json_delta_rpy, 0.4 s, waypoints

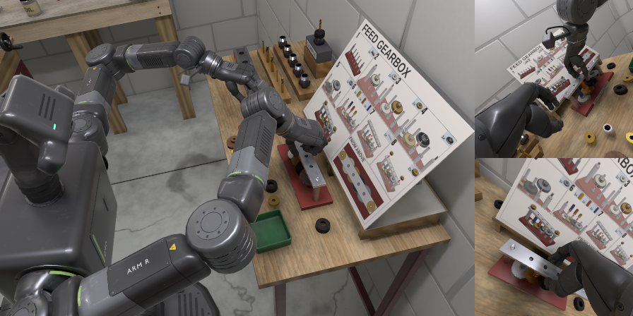R 596 150 98, 1 4 -100, 100 4 1, 26, tips 15 26 124, 23 67 126, 7 67 125, -10 43 56, -22 42 51. L 499 326 141, 40 -22 -89, -79 42 -46, 27, tips 15 -25 125, 24 -68 126, 7 -68 125, -10 -41 66, -21 -39 60. Base. Camera 404 -448 782, 2 67 -74, 98 -14 -10

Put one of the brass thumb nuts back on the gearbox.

{"right": {"position": {"x": -0.3, "y": -1.0, "z": -2.7}, "grip": 0.12, "thumb": {"thumb_x": 3.7, "thumb_y": 24.0, "thumb_z": -8.0}, "index": {"index_x": -1.8, "index_y": -14.2, "index_z": -4.2}, "middle": {"middle_x": -0.6, "middle_y": -10.4, "middle_z": -3.9}, "ring": {"ring_x": -0.1, "ring_y": 0.3, "ring_z": -0.1}, "little": {"little_x": 0.4, "little_y": 0.0, "little_z": -0.1}}, "left": {"position": {"x": -0.3, "y": 0.0, "z": 0.1}, "thumb": {"thumb_x": 0.2, "thumb_y": -0.8, "thumb_z": 0.0}, "index": {"index_x": 0.0, "index_y": 0.2, "index_z": 0.0}, "middle": {"middle_x": 0.0, "middle_y": -0.3, "middle_z": 0.1}, "ring": {"ring_x": 0.0, "ring_y": 0.7, "ring_z": -0.5}, "little": {"little_x": 0.1, "little_y": 0.0, "little_z": 0.0}}, "base": {"forward": -0.1, "left": 0.0, "turn_left": 0.0}}
